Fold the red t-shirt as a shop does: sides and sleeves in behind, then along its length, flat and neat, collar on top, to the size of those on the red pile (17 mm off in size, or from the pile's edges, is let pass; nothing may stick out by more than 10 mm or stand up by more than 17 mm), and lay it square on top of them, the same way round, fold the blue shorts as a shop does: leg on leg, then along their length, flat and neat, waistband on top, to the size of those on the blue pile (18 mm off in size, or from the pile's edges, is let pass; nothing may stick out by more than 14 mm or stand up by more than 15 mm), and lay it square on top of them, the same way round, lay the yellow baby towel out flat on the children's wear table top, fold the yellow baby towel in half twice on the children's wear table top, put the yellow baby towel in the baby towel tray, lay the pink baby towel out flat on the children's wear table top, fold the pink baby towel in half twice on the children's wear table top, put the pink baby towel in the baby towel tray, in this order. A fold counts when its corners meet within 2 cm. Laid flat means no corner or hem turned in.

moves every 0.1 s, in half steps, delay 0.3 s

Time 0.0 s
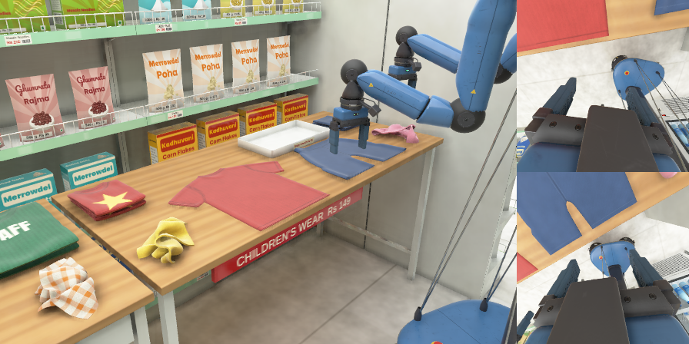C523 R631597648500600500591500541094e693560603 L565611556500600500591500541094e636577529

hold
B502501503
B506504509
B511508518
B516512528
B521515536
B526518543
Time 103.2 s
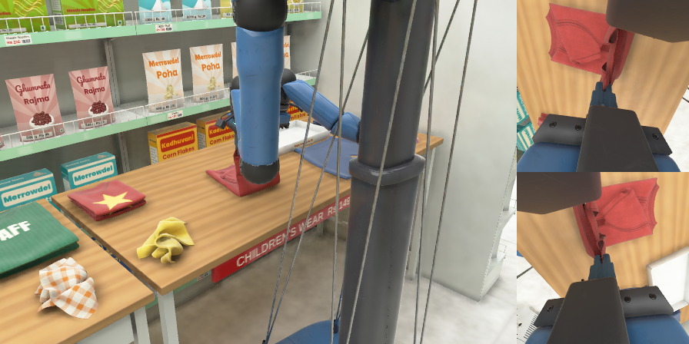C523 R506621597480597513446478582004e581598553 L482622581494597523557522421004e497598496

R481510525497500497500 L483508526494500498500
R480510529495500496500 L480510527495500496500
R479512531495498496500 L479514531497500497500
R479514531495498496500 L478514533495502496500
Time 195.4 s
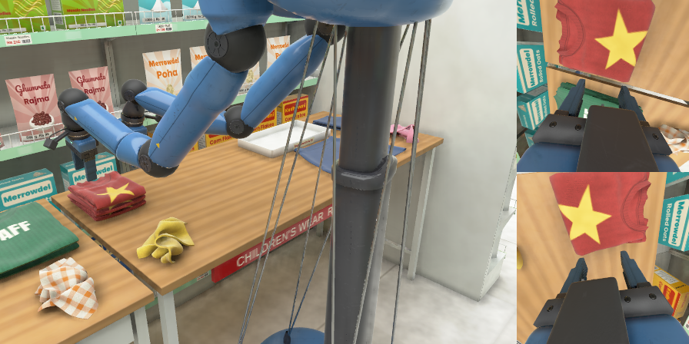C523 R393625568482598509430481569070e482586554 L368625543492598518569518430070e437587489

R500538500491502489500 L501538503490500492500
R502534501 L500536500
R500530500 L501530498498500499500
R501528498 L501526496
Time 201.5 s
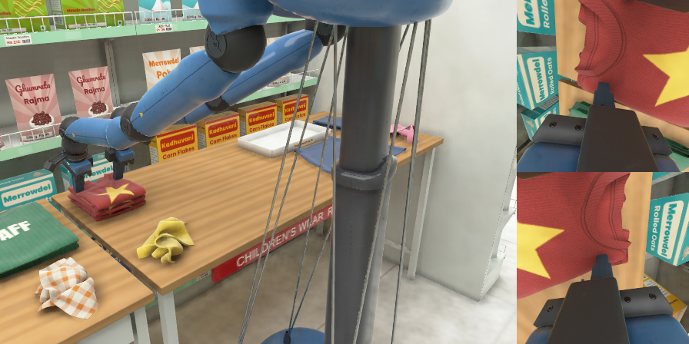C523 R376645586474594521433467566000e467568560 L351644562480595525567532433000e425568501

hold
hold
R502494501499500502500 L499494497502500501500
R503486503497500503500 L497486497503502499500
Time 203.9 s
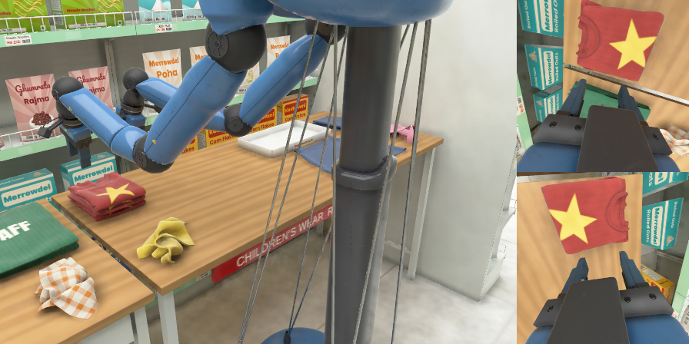C523 R392612571471595514432470567060e482587554 L365611545487595528568529433060e435586488

hold
L500498500
B500499498
B500498493
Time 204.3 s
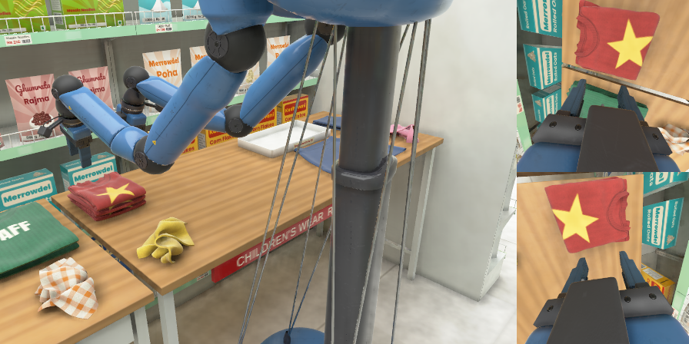C523 R391612571471595514432470567060e482587554 L365612545487595528568529433060e435586488

B501495485
B502492476
B502490469
B502488462
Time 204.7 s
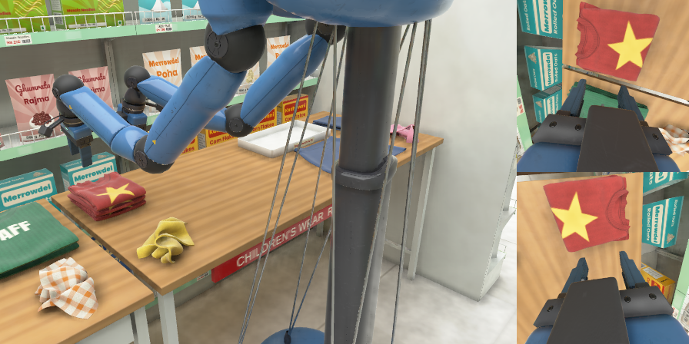C523 R393612574472595514433470568060e484587556 L366611547488595528567529432060e435586491

B503485454
B503483448
B503482442
B503480436
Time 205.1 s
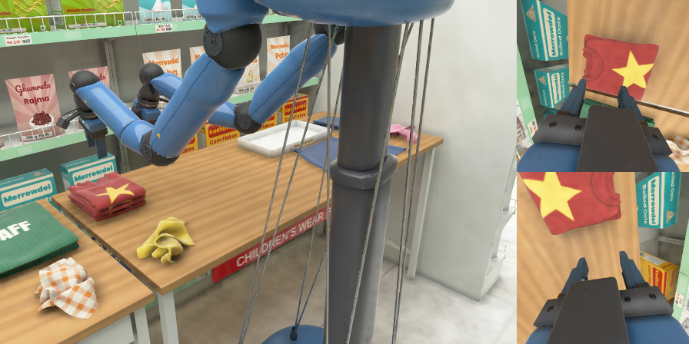C523 R407612596474595518443470576060e494587567 L377611574491595530558529424060e438586508

B503478431
B503477428
B504476425
B504475422
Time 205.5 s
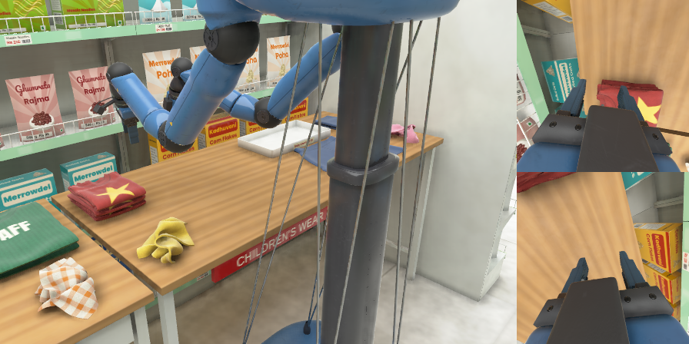C523 R429612623477595522456470585060e514587581 L396612606497595531544529415060e447586534

B504475421
B504475420
B504475420
B503474421
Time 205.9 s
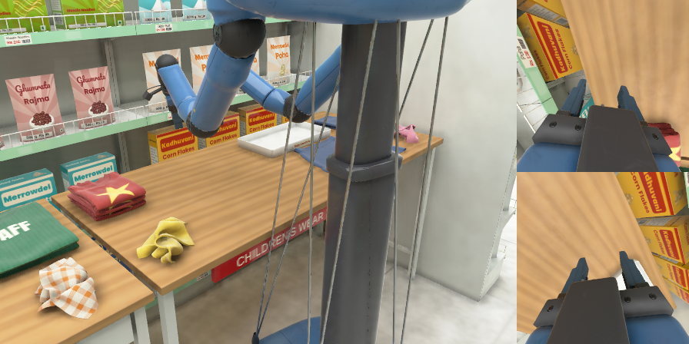C523 R468612653483595526477470593060e540587592 L432612644504595531523529407060e465586563

B503475423
B504476425
B504477428
B503479432
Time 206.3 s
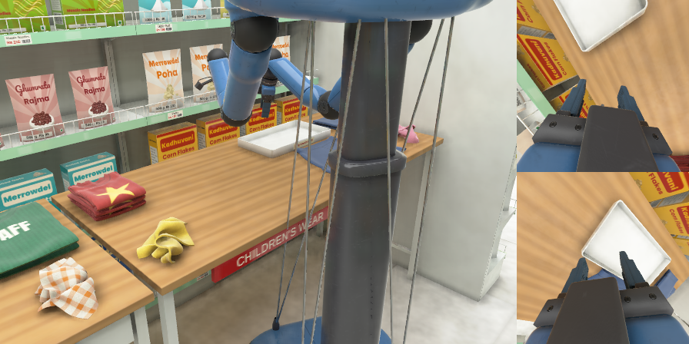C523 R522612676491595530504470595060e570587597 L484612677512595528497529404060e489586587

B503480437
B503482443
B503484449
B503486455
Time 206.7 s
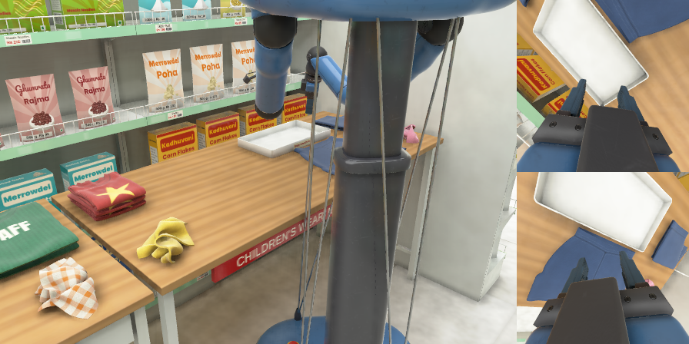C523 R561612682496595531522470593060e596587595 L524612691517595525478529407060e515586603

B502488462
B502490470
B502493478
B501496486
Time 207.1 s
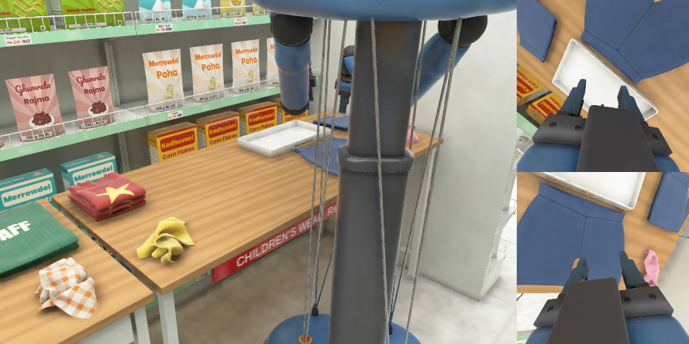C523 R595612682502595532537470588060e613587591 L561611696521595522463529412060e534586610

B500498493
hold
hold
hold
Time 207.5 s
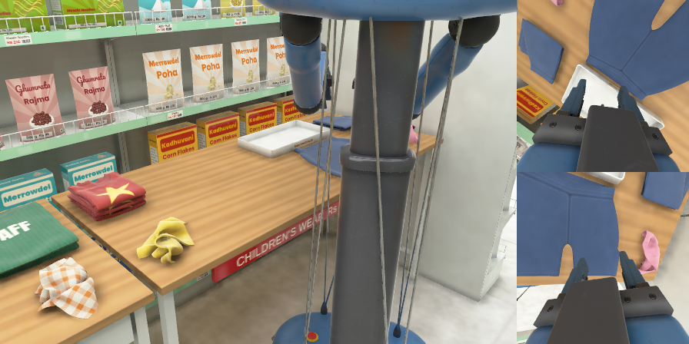C523 R605612680503595532541470586060e619587589 L571611696522595521459529413060e541586612

hold
hold
R496506486497502501500 L495504496499502502500
R488510473497504501500 L488512492499504504500
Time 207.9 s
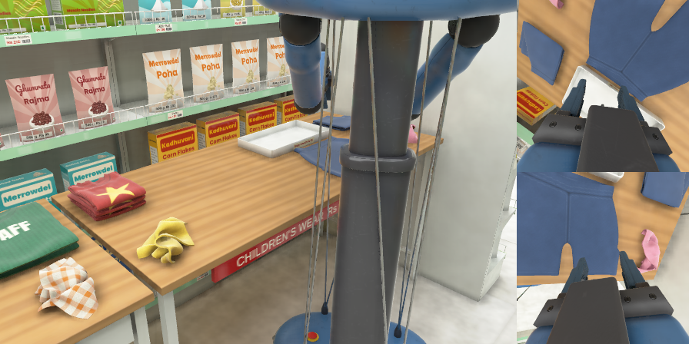C523 R605612680503595532541470586060e619587589 L571611696522595521459529413060e541586612

R484514467497506501500 L485516489497504503500
R483516463496506501496 L485516489497506503496
R482520458494506500500 L482518490499506504500
R481522456493506502500 L480520489498506506500
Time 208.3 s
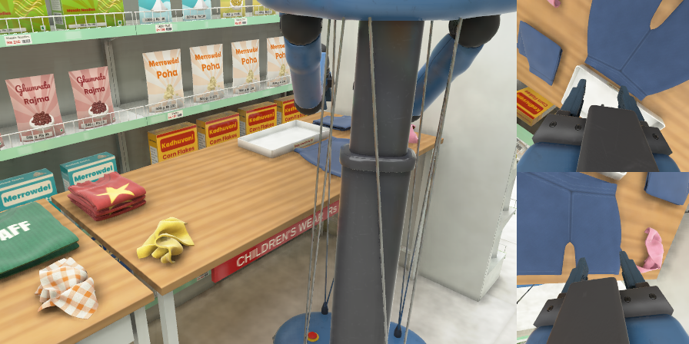C523 R603614676503595530544472585060e618589586 L569614695521596520457527414060e540587611

R480524453493508502507 L479522487496506505506
R479524451493508502496 L478524484496508505505
R475526447493508502500 L476526483496508505500
R474526445492510504500 L476526483496508507500
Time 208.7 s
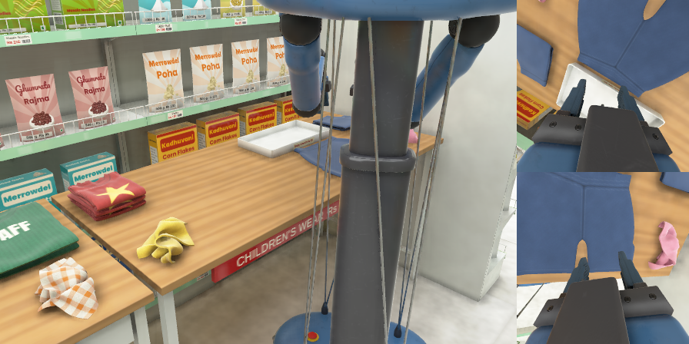C523 R599618667504597526548476584056e617593580 L565618693519597517452524416056e538589609

R473526442492510504506 L474528483496508507500
R474528440491508501496 L474528483496510507495
R472530440491508501500 L472528482496510507500
R472530440492510504500 L472530482496508507500
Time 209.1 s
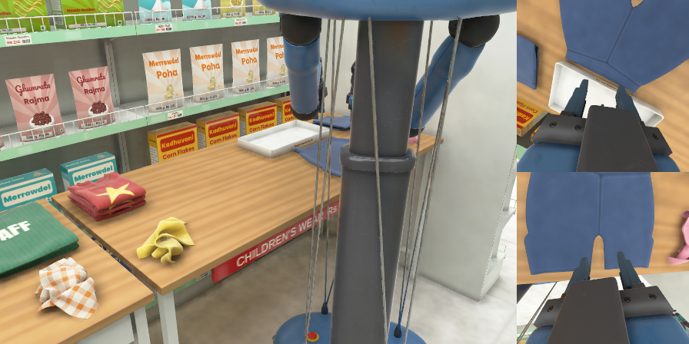C523 R593624655503598520554481582052e616598572 L560624689515598513446519418053e536591607

R474530439492510504500 L474530483496508507500
R474528440491510503496 L476528483496508507496
R475528443491510503500 L474528483496508507500
R475528443493508502500 L474528483496508507500
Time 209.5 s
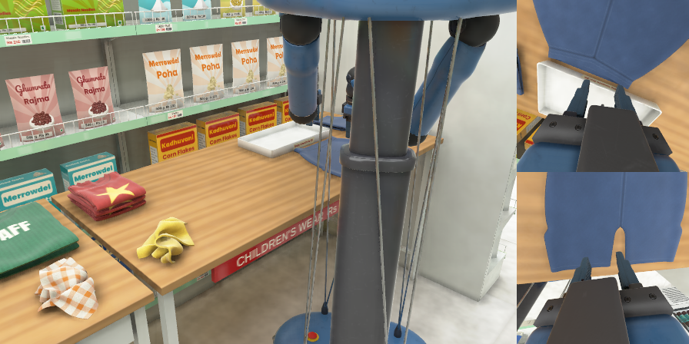C523 R587631642503599515560487579048e616602564 L554631686511599509439513422048e535593604

R476526446493508502500 L475526485496508505500
R475522447493508502494 L475524485496508505494
R477520450493508502500 L478522484496508505500
R479520455493508502500 L479520487496508505500
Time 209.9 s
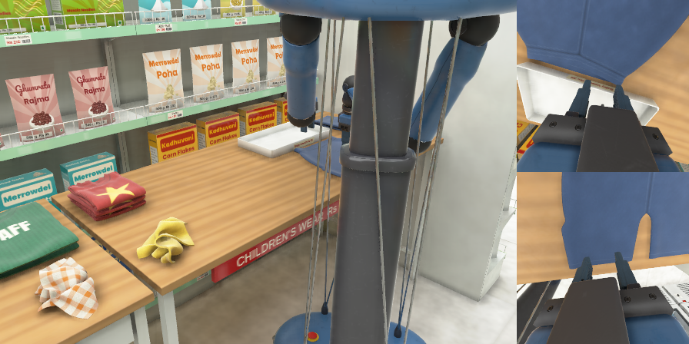C523 R582637629502600508566492575044e617604556 L548637682506600505434508425044e533595601

R482520460493506502500 L483518488498506506500
R483518463495506503500 L485518489498504506500
R486516466495504503500 L486516491497504503500
R488514473497504503500 L488512492497504503500
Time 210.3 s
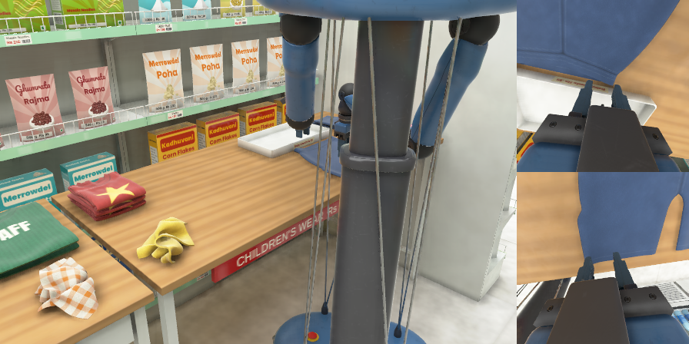C523 R576643617501600503571497571038e617606551 L543642679502600502429503430038e532597599

R492508485 L493508496499504502500
hold
R500498500498500499500
hold
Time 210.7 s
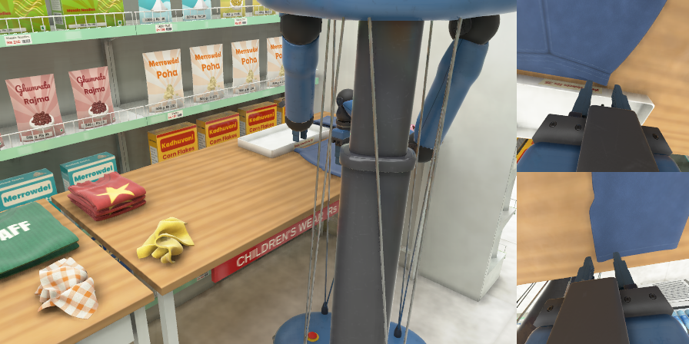C523 R574646612500600500573500568038e619607548 L540645677500600500427500432038e531597598

R500500500
hold
hold
R503516499 L500514500
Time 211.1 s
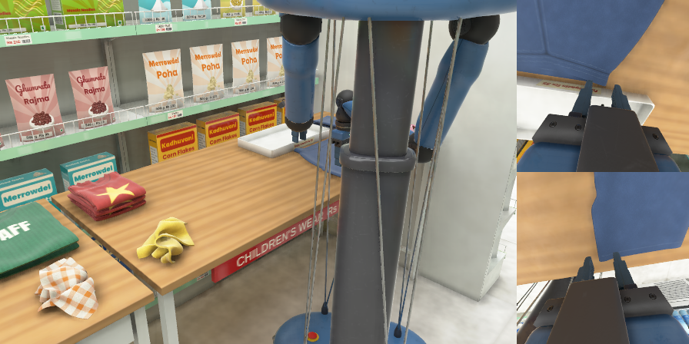C523 R574646612500600500573500568038e618607548 L540646677500600500427500432038e531597598

R505532497 L499532502
R505536497 L499536502
R505532497 L501532503
R507530498 L502530501
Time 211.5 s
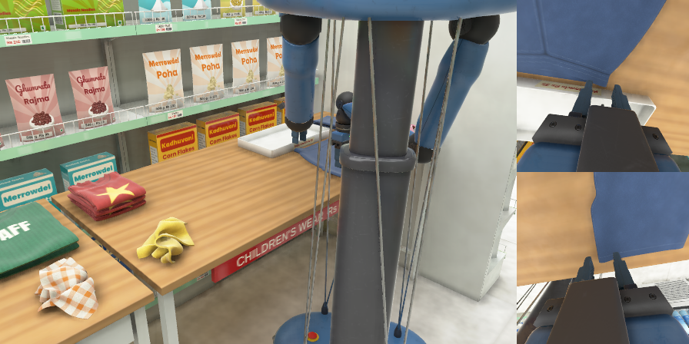C523 R574649611500600500573500568038e619607547 L540649677500600500427500432038e531597598

R507526498 L502526501
R503522499 L500522500
R500516500 L499516502
R501510498 L500512500
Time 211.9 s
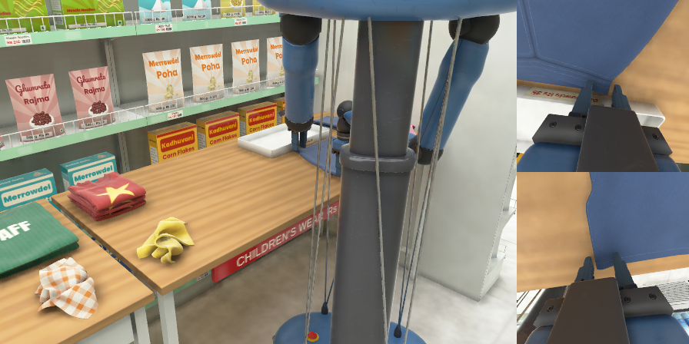C523 R575656611500600499573500568038e621608546 L541656678500600500427500432038e531597598

R503506499500500500494 L500506500500500500496
R502504501 L502504501
R504502501500500500490 L501504503500500500490
R504502501 L502504501
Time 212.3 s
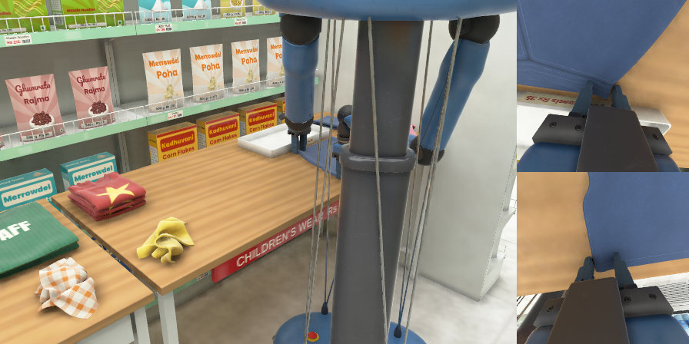C523 R576659611500600500573500568038e621608545 L541659678500600500427500432038e531597598

R504502501500500500490 L502504501499498502494
R504502501 L502504501
R503502503500500500493 L502504501500500500496
L501504503
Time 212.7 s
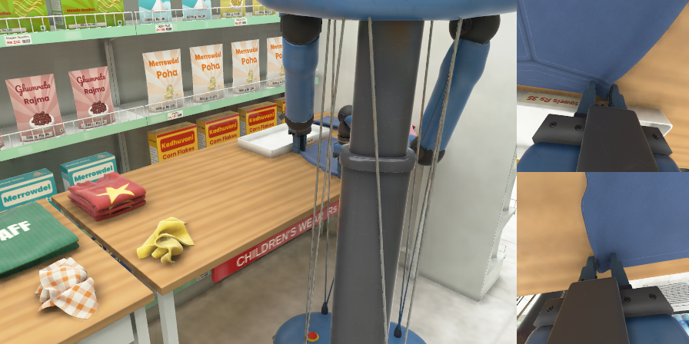C523 R576659611500600500573500568024e621608545 L541659678500600500427500432022e532597599

R502504501498500499496 L501504503498500499495
R504504501 L503504503
R504504501500500500496 L502504501499500502496
R503504503 L502504501
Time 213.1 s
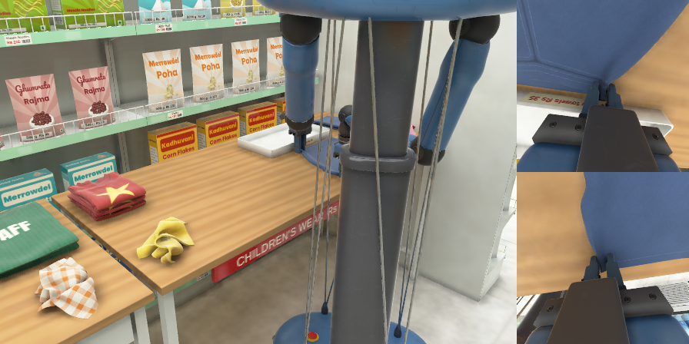C523 R577659612500600500573500568014e621608546 L542659679500600500427500432013e532597599

R504504501498500499496 L501504503500500500497
R504504501 L503504503
R504504501 L501504503
R506504502 L501504503
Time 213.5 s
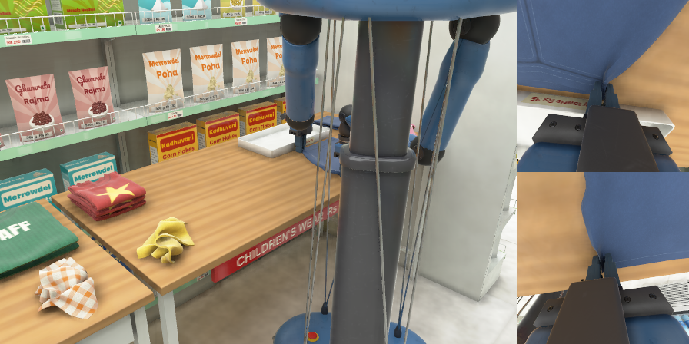C523 R577659612500600500573500568006e621608546 L542659679500600500427500432008e532596600

R506504502 L503504503
R504504501500500500500
hold
hold
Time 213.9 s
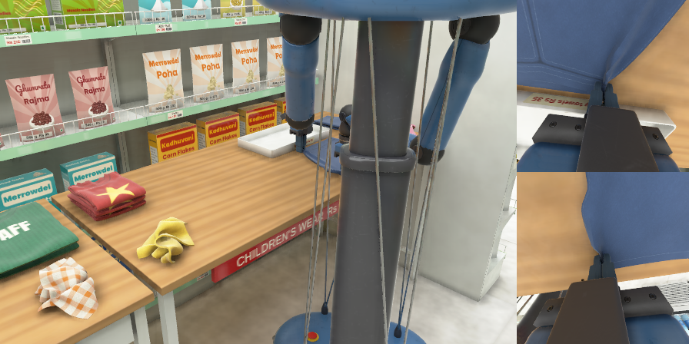C523 R578659613500600500573500568005e621608546 L543659680500600500427500432008e532596600

R499498497 L498498499
R498494493 L496494494
R498494489 L493494489
R494494485 L492494485
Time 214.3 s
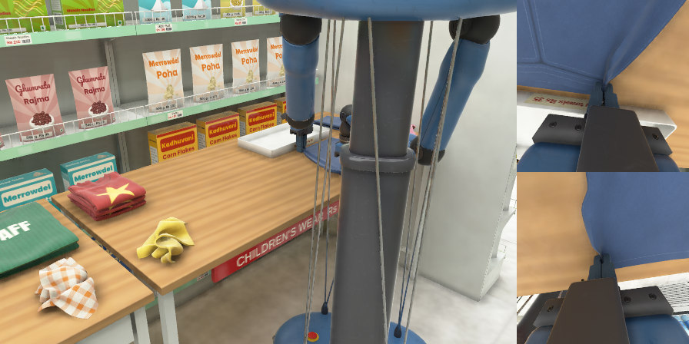C523 R578658613500600500573500568005e621608546 L543658680500600500427500432008e532596600

R493496483 L493494483
R494496479 L494496481
R495498477 L493498477
R495498477 L496498475
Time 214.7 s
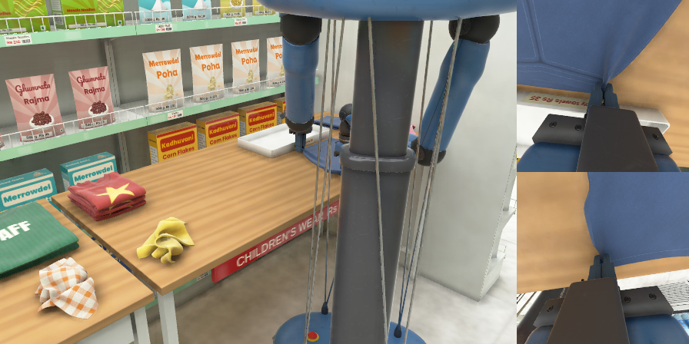C523 R576657609500600500573500568005e622608544 L541657676500600500427500432008e532598597

R494498475 L496498475
R497500472 L496498473
R498500474 L498498474
R498500476 L499498478
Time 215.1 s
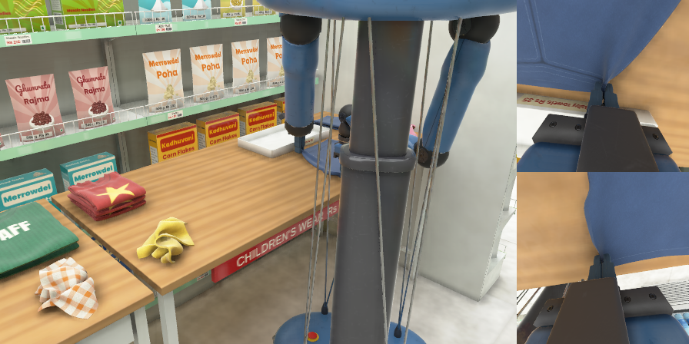C523 R575657604500600500573500568005e623609541 L540657671500600500427500432008e531601592

R497500478 L499500478
R498500482 L498502482
R499500489 L499502489
hold
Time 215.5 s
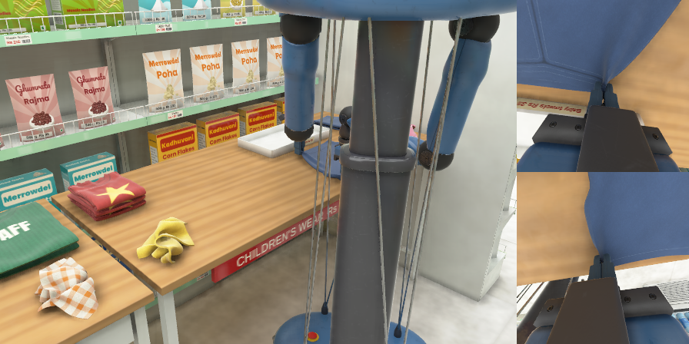C523 R575657599500600500573500568005e625609538 L540656666500600500427500432008e530603587

hold
hold
hold
hold
hold
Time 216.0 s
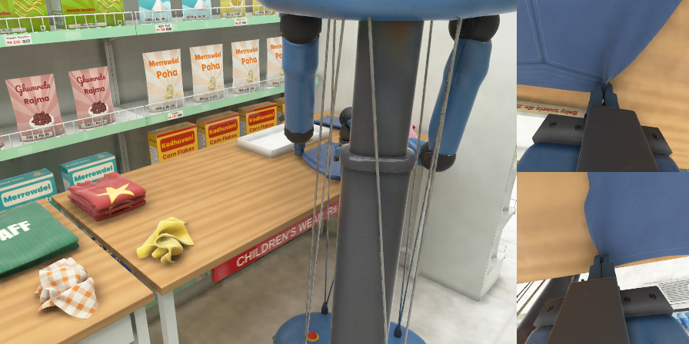C523 R575657598500600500573500568005e626609537 L540657665500600500427500432008e530604586

hold
R503488503502500501500 L501496503
R507474504506500500500 L503492503503500499500
R508468507509500499500 L503488503504500499500
R510466508511500498500 L503486503504500499500
R511462510511500498500 L505484504505500497500
R513458513513498498500 L505484504505500497500
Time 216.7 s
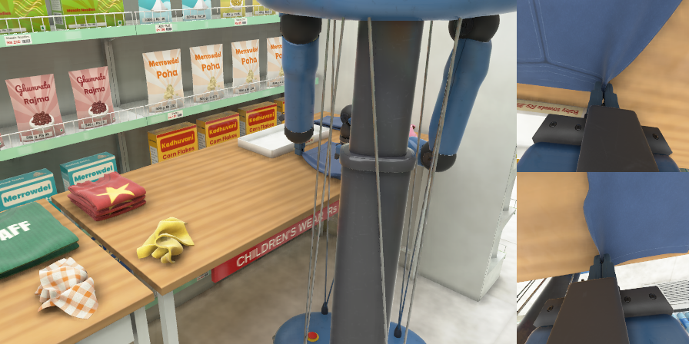C523 R576652599500600504573497568005e626609536 L540655666500600502427501432008e530604585

R514454515513498498500 L505484504504500499500
R518454516514500496500 L507482504506500500500
R521452520516500497500 L506480506507498498500
R523452520516498497500 L506478506507498498500
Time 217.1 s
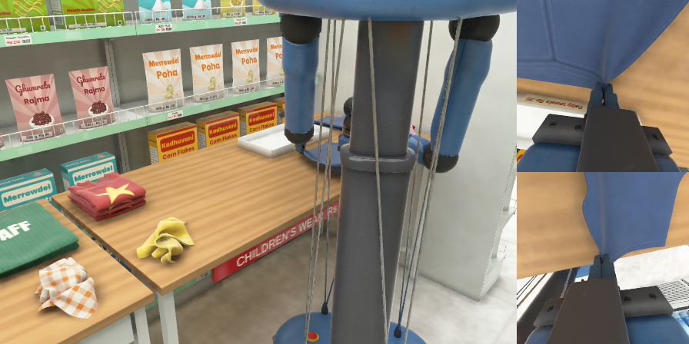C523 R579643602501599514572489568005e627609535 L541652667502600506427505432008e530604585

R522454522515498499500 L508480507504500499500
R524454523517498499500 L510480508504500499500
R526456523517498499500 L509480510504500499500
R526460523515498499500 L509482510504500499500
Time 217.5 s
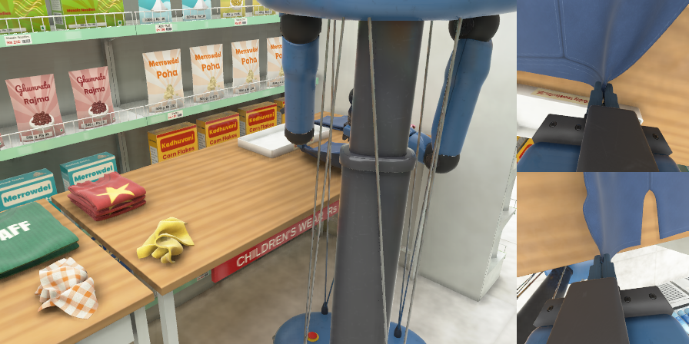C523 R583634606503597525571481567005e628610535 L543648668502599510427509432008e531604584

R527462526513498498500 L509482510504500499500
R526464528513496498500 L510482508504500499500
R523468525513496498500 L508484507504500499500
R523472520511498499500 L508486509
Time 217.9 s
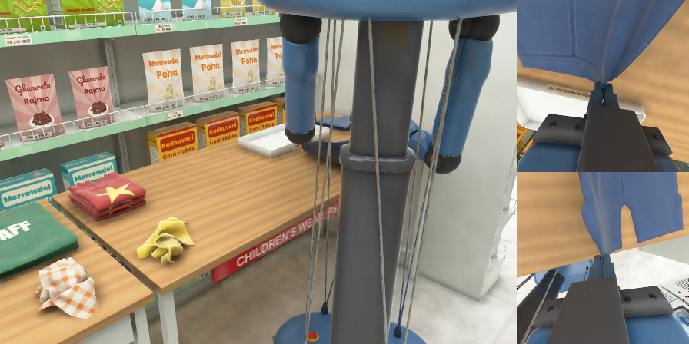C523 R589624611503593536570473566005e628610534 L545643670503599513427511432008e531604585

R521476520509500499500 L508486509502500501500
R518480516509500499500 L506488506504500501500
R509488510
hold
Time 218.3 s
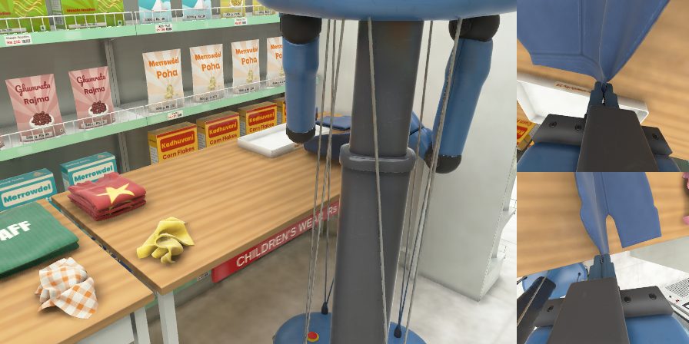C523 R595617617503589545569466564005e628610535 L547640672503599516427513432008e532603586

hold
hold
hold
hold
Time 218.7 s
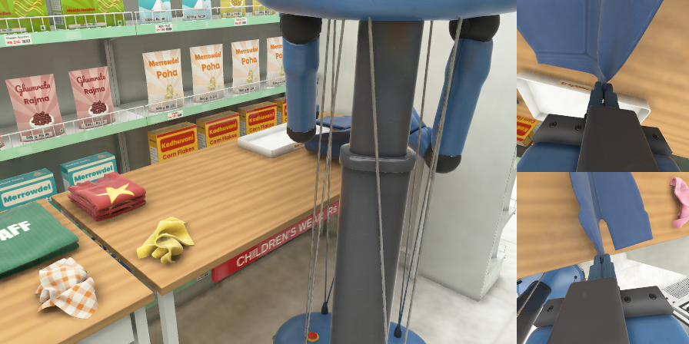C523 R596615618503588547568464564005e629610535 L547639672503598517427514433008e532603586

B503498500
B509493500
B517488500
B524483500
B530480499
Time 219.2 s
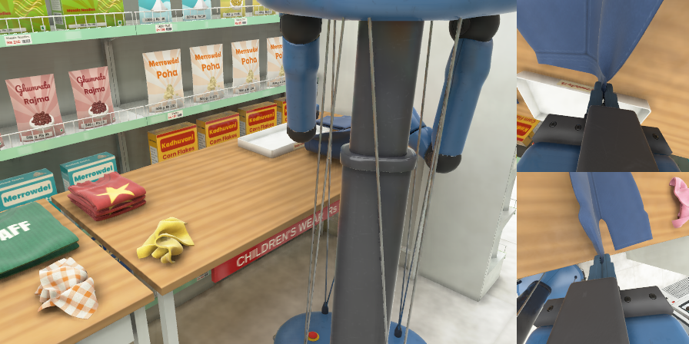C523 R597615619503588547568464564005e630610536 L548639673503598518427514433008e534603588

L505502504 B532478499
B531478500
B528480500
B524483500
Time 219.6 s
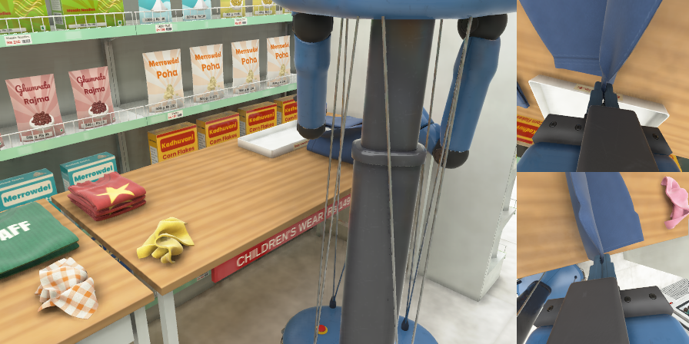C523 R609616630503588547568464564005e641610547 L560639684503598517427514433008e545603598

B517488500
B509493500
hold
hold
